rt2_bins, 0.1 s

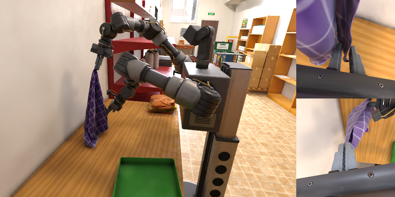R 618 -23 1207, 29 19 -94, -95 -6 -30, 2. L 594 -48 911, 69 4 -72, 7 -100 0, 16. Base. Camera 224 930 1414, 10 -93 -36, -99 -12 4

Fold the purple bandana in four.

0 128 128 128 128 128 128 255 128 128 128 128 128 129 234 128 128 128
